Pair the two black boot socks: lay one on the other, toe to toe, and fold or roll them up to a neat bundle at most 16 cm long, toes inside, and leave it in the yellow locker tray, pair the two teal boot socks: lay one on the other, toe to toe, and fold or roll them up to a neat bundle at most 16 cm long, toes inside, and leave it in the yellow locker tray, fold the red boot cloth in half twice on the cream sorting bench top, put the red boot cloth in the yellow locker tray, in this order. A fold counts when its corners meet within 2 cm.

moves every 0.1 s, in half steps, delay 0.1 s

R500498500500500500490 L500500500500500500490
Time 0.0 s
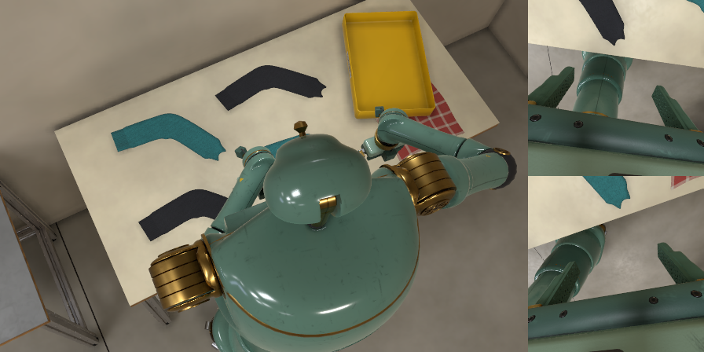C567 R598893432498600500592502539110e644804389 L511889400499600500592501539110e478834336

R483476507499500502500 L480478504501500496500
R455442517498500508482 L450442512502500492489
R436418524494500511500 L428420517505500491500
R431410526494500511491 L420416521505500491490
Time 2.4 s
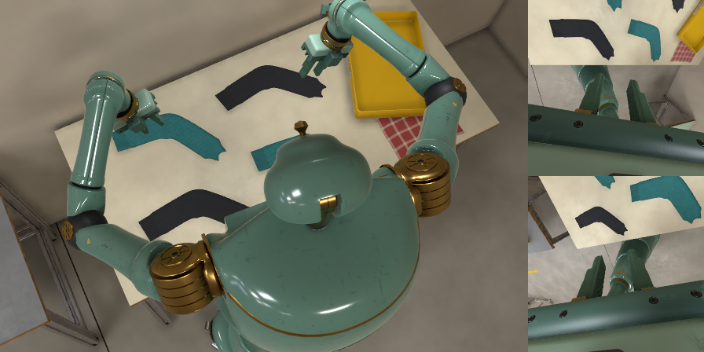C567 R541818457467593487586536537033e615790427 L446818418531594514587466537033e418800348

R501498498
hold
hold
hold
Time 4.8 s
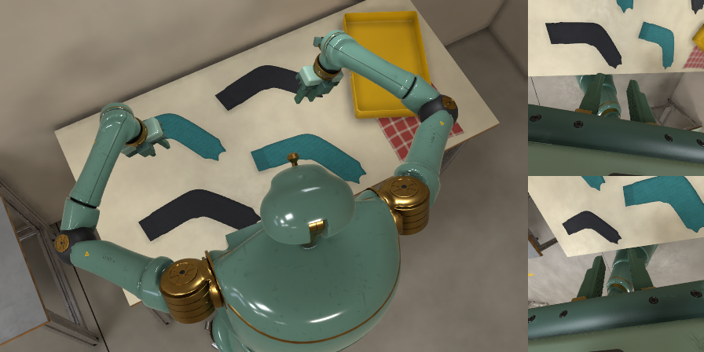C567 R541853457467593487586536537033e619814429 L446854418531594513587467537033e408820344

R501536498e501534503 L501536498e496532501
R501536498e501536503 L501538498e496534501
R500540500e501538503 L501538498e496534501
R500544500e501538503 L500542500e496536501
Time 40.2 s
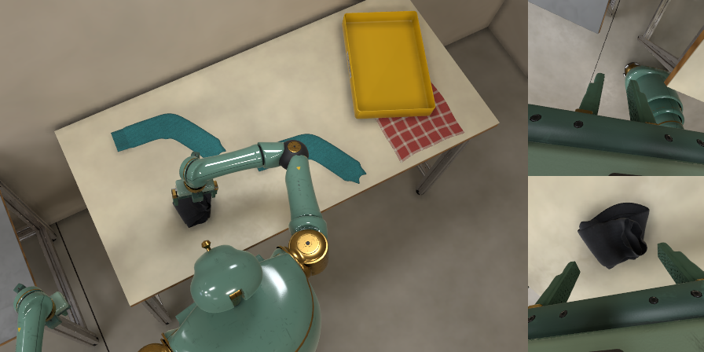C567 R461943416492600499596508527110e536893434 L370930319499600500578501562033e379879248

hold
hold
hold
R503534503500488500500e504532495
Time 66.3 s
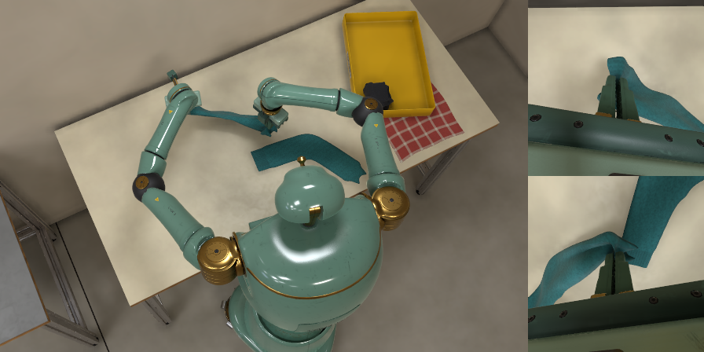C567 R523937479499600502573502432002e593885466 L451937499490590543598501521004e433893407

hold
hold
hold
hold
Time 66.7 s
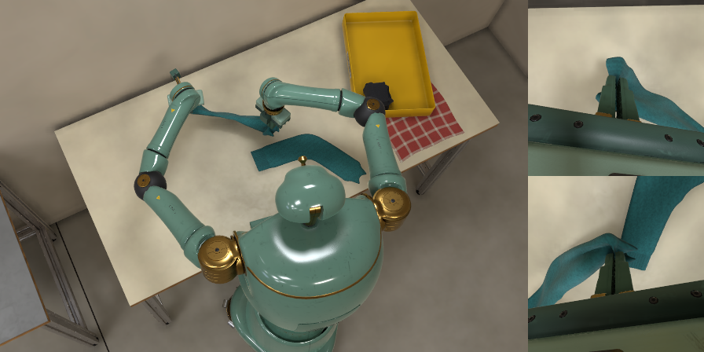C567 R523938479500600502573501432002e594884466 L451937500491590543598500521004e434893408

hold
hold
hold
hold
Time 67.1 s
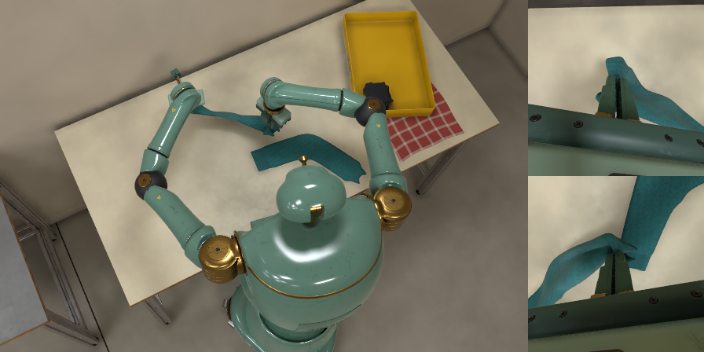C567 R523938479500600502573501432002e594884466 L451937500491590543598500521004e434893408

hold
hold
hold
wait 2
R545504489497498501500 L543504482492498498500
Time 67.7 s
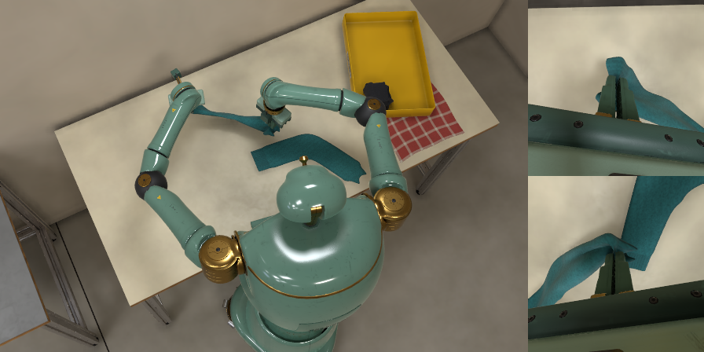C567 R523938479500600502573502432002e594884466 L451937500491590543598500521004e434893408

R591508478497494503500 L588510467484494497500
R617510474496494505500 L613512460480494498500
R615510473495494503500 L613512460480494496500
R611512474493494502500 L607514458478494495500
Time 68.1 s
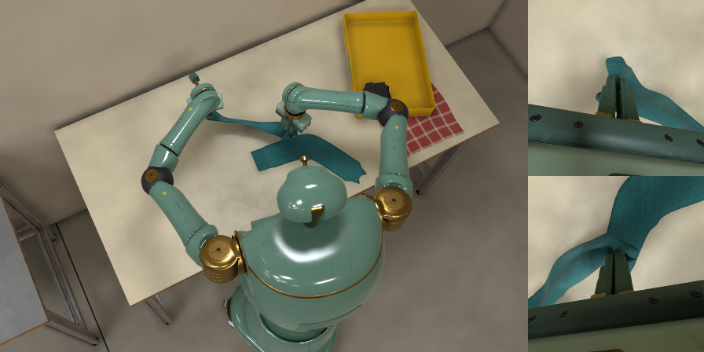C567 R541939475496600501575503434002e611886466 L469940494491594533597501524004e438893411

R610512476493494502500e609516465 L606512458478494495500
R615512475493494502500 L608510456479494493500
R615512473495494503500 L609510455481494494500
R611512472495494503500 L608510456481494494500
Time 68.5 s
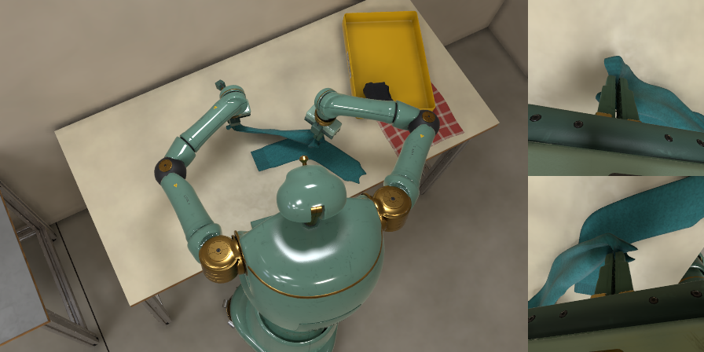C567 R565942470494600497578502438002e634888458 L491942485494598518596500528004e447892418

R610510472496494501500 L606512458479494493500
R611510472496494501500 L606512456479494493500
R605510474495494503500 L599510458481494494500
R566508483496496501500 L563506472489496496500
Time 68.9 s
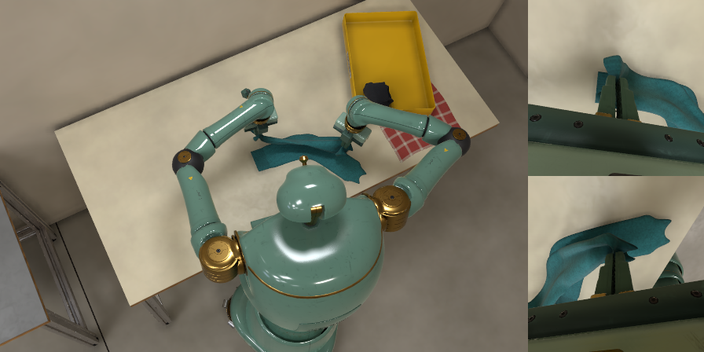C567 R588944465492600494581503441002e655887444 L514945475498600504595501533004e460891424

R525502493
L498500499
hold
hold
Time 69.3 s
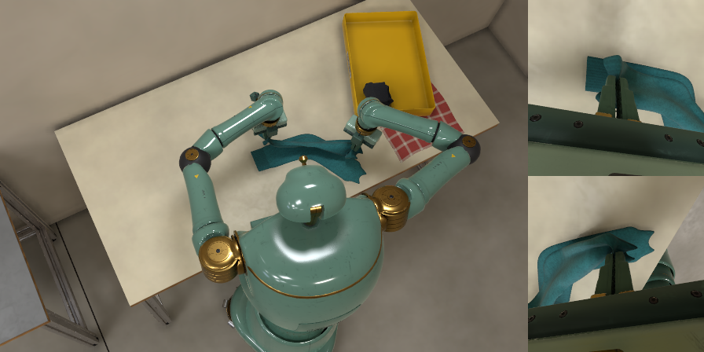C567 R593945464493599492582502442002e661886437 L519946473499600500594501534004e465891425

hold
hold
R498500499 L498502499
hold
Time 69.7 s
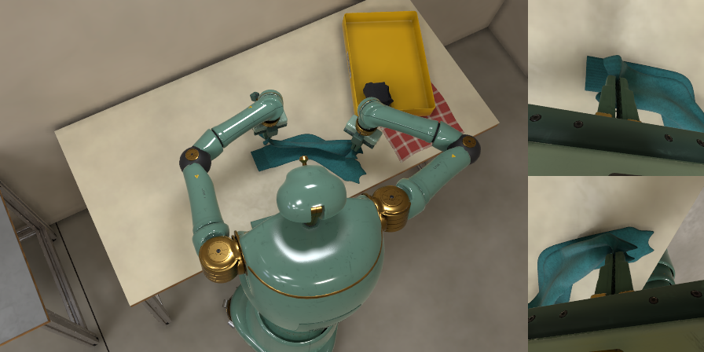C567 R593945464492599492582502442002e661886437 L519946473499600500594501534004e465891425

hold
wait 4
R500532479 L498530479
R498564460500498500500 L498564460
R497574455 L495574455
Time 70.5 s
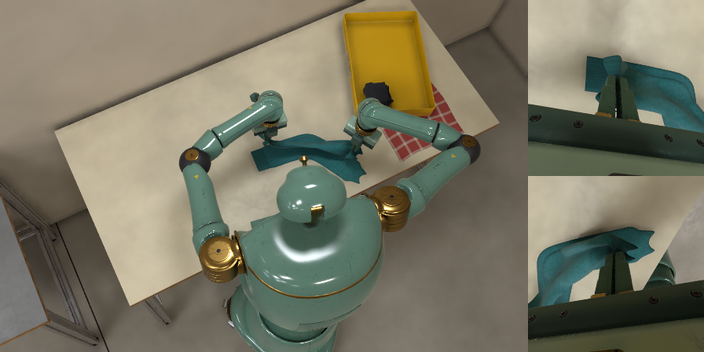C567 R593947462492599492582502442002e661887437 L519948472499600500594501534004e464892425

R497566461 L496566461
R498560468 L498560466
R498552474499500502520 L496552474500500500518
R507530479 L489530482
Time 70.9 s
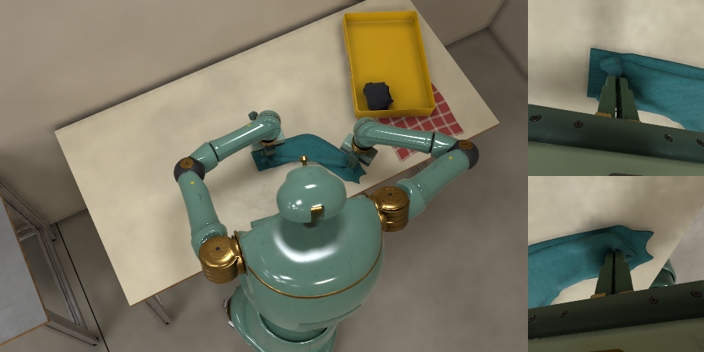C567 R593962454493599492582501443002e662892436 L518963463499600500594501534004e460902421

R516510484500500500535 L483510488500500500529
R520504483 L480502491
R519496487 L480496491
R513466492500500500497 L485464495
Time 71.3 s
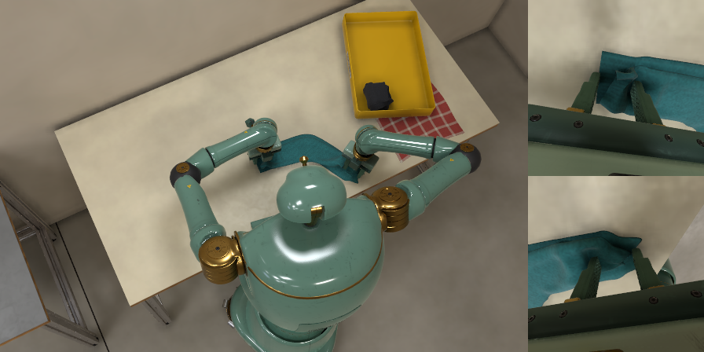C567 R595966450492599492582502443045e664892433 L515967460499600501594501534045e457904419

R506432495 L494428498
R503412499 L500410500
R503416499 L501416498
R501446498 L500446500
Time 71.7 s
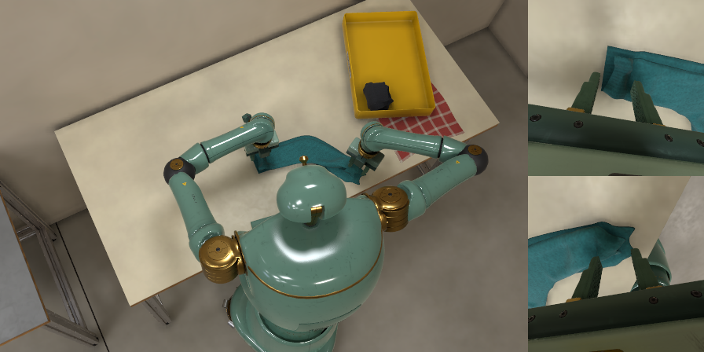C567 R597954449492599493582503443042e667887430 L513955460499600501594501534044e453896420

hold
R500496500498500499505
hold
L501498498
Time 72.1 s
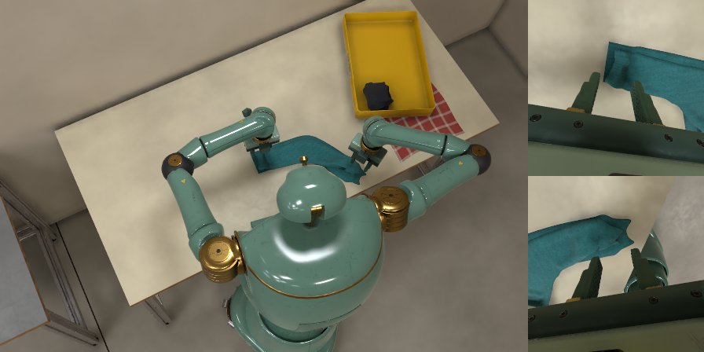C567 R597947449492599492582502443043e667885429 L513948460499600501594501534044e453891421

R501498498500500500497
hold
hold
hold
